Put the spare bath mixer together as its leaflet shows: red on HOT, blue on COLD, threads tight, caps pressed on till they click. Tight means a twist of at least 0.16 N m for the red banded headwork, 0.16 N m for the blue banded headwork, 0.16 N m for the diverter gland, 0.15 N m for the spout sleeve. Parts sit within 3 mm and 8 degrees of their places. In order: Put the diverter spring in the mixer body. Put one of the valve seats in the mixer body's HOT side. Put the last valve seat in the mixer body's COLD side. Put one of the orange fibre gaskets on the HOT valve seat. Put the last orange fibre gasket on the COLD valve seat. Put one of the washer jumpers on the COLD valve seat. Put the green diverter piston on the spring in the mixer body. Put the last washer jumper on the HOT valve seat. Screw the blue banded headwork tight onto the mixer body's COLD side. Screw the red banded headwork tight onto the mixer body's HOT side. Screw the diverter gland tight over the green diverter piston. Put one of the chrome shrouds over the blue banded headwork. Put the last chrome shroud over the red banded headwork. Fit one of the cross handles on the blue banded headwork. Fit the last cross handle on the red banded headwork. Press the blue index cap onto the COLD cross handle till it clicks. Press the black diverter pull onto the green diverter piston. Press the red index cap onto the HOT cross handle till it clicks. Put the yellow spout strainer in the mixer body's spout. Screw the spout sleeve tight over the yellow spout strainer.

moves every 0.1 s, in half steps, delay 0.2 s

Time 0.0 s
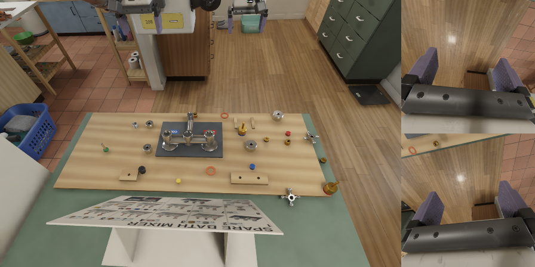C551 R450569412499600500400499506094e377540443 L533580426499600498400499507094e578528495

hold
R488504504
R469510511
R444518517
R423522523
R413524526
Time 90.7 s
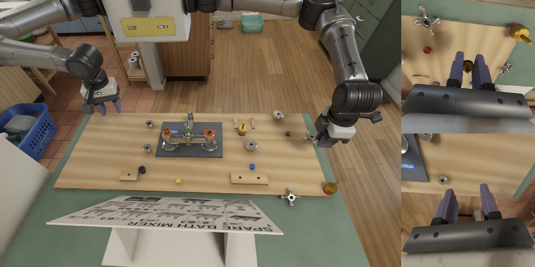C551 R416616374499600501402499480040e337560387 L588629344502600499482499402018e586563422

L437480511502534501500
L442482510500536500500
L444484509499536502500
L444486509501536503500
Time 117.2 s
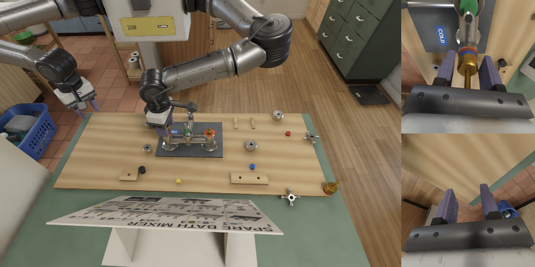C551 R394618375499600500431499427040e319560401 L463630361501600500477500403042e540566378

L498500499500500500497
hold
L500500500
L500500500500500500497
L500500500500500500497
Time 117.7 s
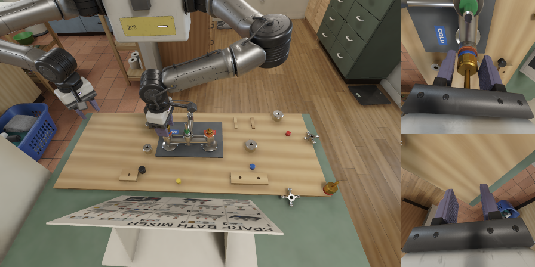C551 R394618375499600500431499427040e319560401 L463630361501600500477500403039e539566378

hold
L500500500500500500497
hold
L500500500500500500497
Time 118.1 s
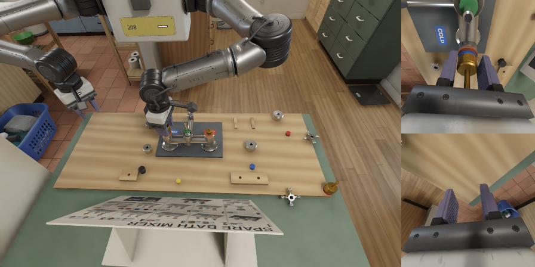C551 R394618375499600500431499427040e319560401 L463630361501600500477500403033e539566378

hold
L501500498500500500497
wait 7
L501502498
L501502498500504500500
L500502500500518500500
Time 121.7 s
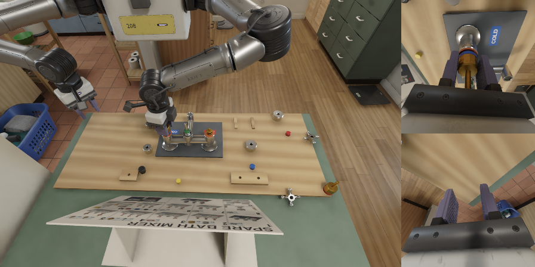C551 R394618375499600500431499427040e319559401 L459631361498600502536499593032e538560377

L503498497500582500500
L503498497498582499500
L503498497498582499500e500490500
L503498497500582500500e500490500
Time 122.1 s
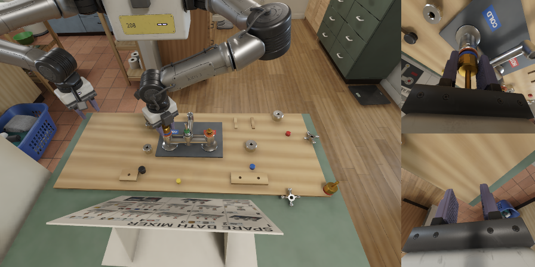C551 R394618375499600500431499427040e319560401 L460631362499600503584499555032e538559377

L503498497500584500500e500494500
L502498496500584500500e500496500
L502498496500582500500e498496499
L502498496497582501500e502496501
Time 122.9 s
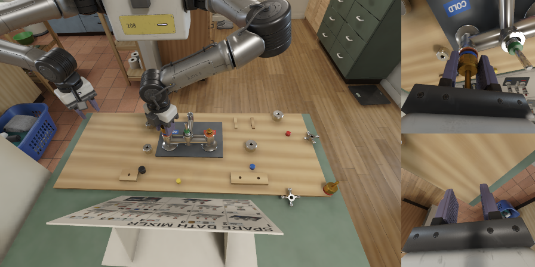C551 R394618375499600500431499427040e319560401 L462631363502600501579500438032e537557377

L501498498500548500500e500496500
L501498498500526500500
hold
hold
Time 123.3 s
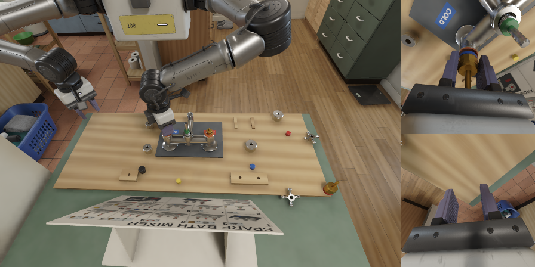C551 R394618375499600500431499427040e319560401 L463631363502600501545500411032e537557376

L501498498500498500510
hold
hold
hold
hold
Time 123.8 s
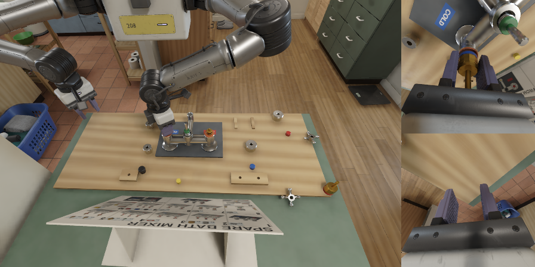C551 R394618375499600500431499427040e319560401 L463631363502600501544500410032e537557376

hold
hold
hold
L500500500500498500500
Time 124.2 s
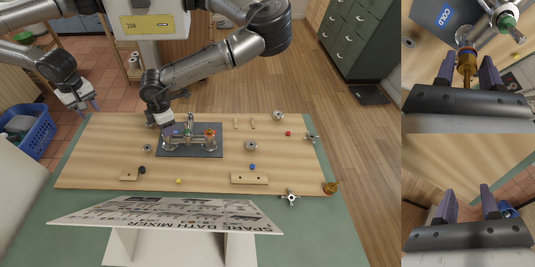C551 R394618375499600500431499427040e319560401 L463630362502600501544500410042e537556376

L500500500500478500500
L500500500500454500500
L500500500500428500500
L500500500500406500500e502502501
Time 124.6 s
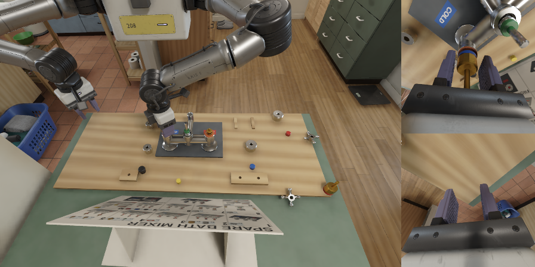C551 R394618375499600500431499427040e319560401 L463630362502600501554500416042e537557376

L500500500500396500500
L500500500500394500500
L500500500500394500500e500500500
L500500500500394500500e500498500
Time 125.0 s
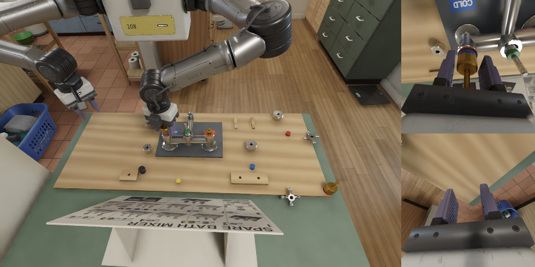C551 R394618375499600500431499427040e319560401 L461630363501600502596500471042e537558377

L500500500500396500500e500502500
L500500500501394498500e500508500
L500500500501394498500e498504499
L500500500500396500500e500504500
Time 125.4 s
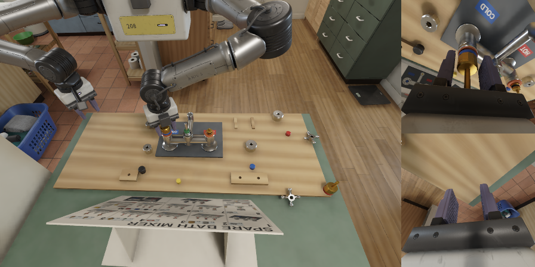C551 R394618375499600500431499427040e319560401 L460631362499600502588500548042e538558377

L500500500500396500500e502504501
L500502500500394500500e502506501
L500500500500394500500e502506501
L500498500500396500500e502506501
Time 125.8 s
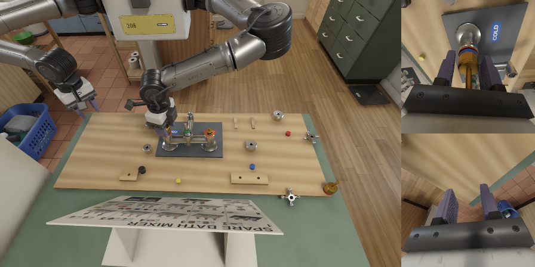C551 R394618375499600500431499427040e319560401 L460631360498600502528499596042e538559377

L500500500500394500500e500506500
L500502500500394500500e500508500
L500500500500394500500e500508500
L500500500500394500500e504506502
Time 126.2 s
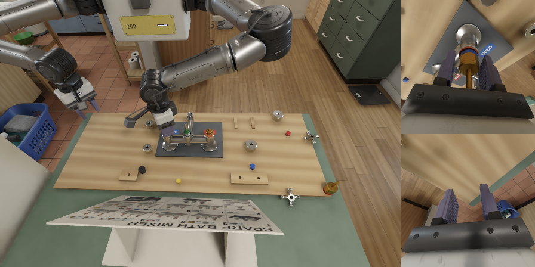C551 R394618375499600500431499427040e319560401 L461631359498600500451499587042e538560377

L500500500500394500500e504506502
L500500500500394500500e502506501
L500500500500396500500e502506501
L500500500502396501500e504508502
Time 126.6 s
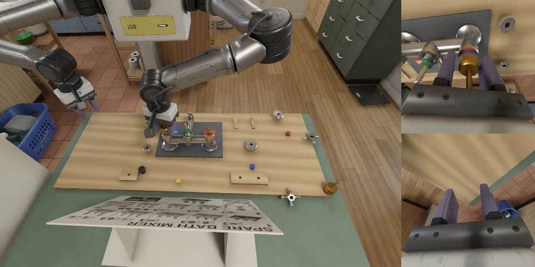C551 R394618375499600500431499427040e319560401 L462631359499600498403499526042e539562377

L500500500502394501500e504508502
L500500500501394498500e502508501
L500500500501394498500e502508501
L500500500500398500500e504506502
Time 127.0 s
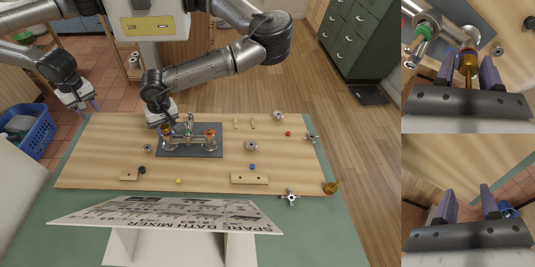C551 R394618375499600500431499427040e319560401 L463631360500600499413499450042e539563377

L500500500500416500500
L499500502500440500500
L499500502500468500500
L500500500
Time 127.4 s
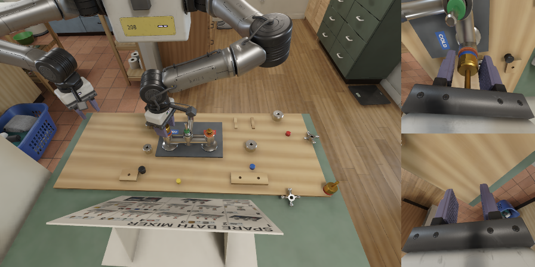C551 R394618375499600500431499427040e319560401 L464630361501600499464500407042e539565378

hold
hold
L500500500500500500497
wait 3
L500500500500500500497
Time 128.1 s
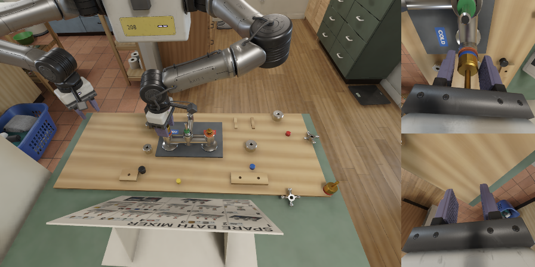C551 R394618375499600500431499427040e319560401 L464631361501600500473500404042e540566378

L500500500500500500497
L500500500498500499497
L500500500498500499497
L498500499500500500497
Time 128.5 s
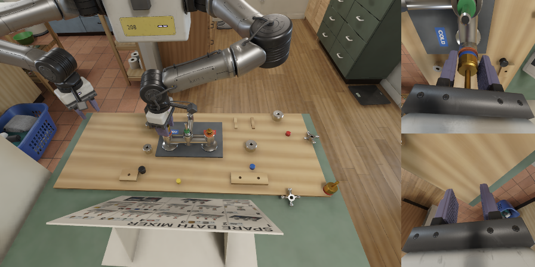C551 R394618375499600500431499427040e319560401 L464631361501600500473500404036e540566378

L500500500502500501497
hold
L500500500500500500497
hold
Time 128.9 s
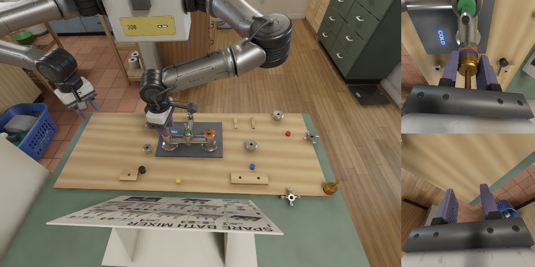C551 R394618375499600500431499427040e319560401 L464631361502600499473500404032e540566378

L500500500500500500497
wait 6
L498502499
L498502499500504500500
L498502499500520500500
L500504500500542500500
L500502500500570500500e496492498
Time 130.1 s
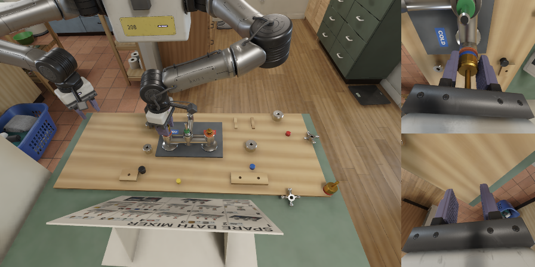C551 R394618375499600500431499427040e319560401 L464631361502600499470500405031e539566378

L499502502500590500500e496488498
L499502502500598500500e496490498
L499502502500600500500e496494498
L499502502500600500500e498496499
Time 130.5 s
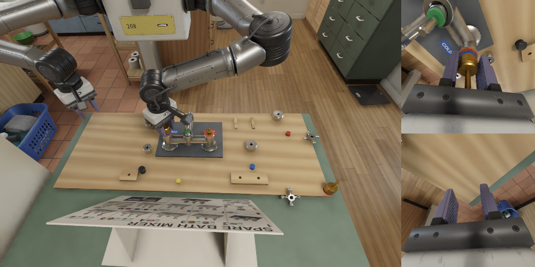C551 R394618375499600500431500427040e319560401 L463631360501600499425500434031e539564377

L499502502500600500500e496494498
L501502503500600500500e496492498
L501502503500600500500e498494499
L501502503502600501500e498496499
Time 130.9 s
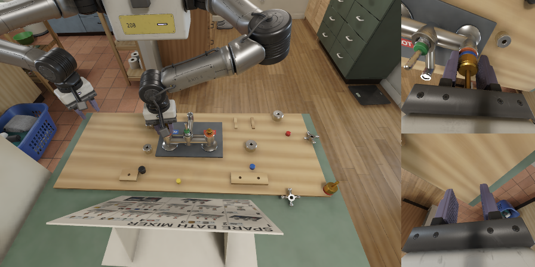C551 R394618375499600500431499427040e319559401 L462631359500600498400500503031e538563377

L502502501502600501500e498494499
L504502502500598500500e500494500
L504502502500600500500e501494498
L504502502500600500500e500496500
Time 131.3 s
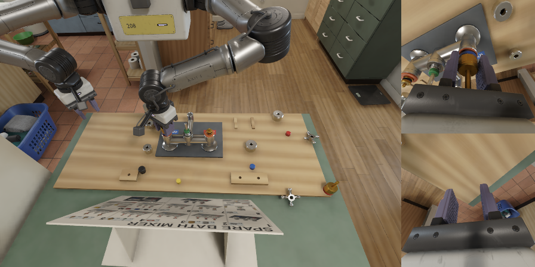C551 R394618375499600500431499427040e319560401 L461631359498600499429499570031e538561377

L504502500500600500500e500496500
L504502500500600500500e500496500
L504502500500600500500e500496500
L505502498500600500500e500496500
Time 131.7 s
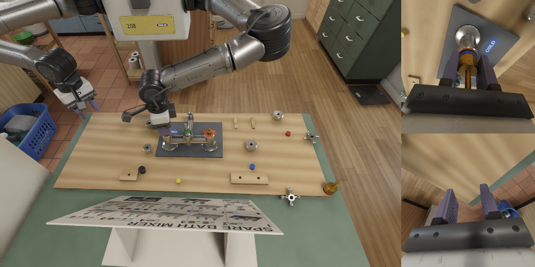C551 R394618375499600500431499427040e319560401 L460631360498600501496499600031e538560377

Re502500501 L505502498498598499500e498494499
L503502497498598499500
L503502497500598500500
L503500497500600500500
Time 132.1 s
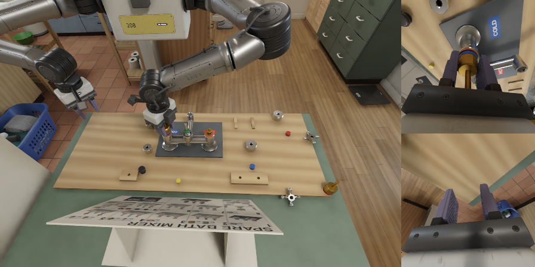C551 R394618375499600500431499427040e319559401 L459631361499600502565499576032e537559377

L503500497500600500500
L502500494498600499500e498490499
L502500494498598499500e498488499
L502500494500598500500e498494499
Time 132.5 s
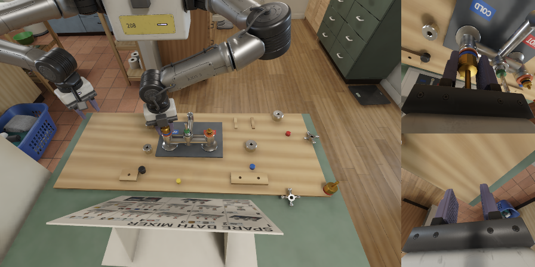C551 R394618375499600500431499427040e319560401 L460631363500600503599499512031e537559377

L502500496500600500500e500496500
L502500496499600502500e502496501
L502500496499596502500e502496501
L502500496500578500500
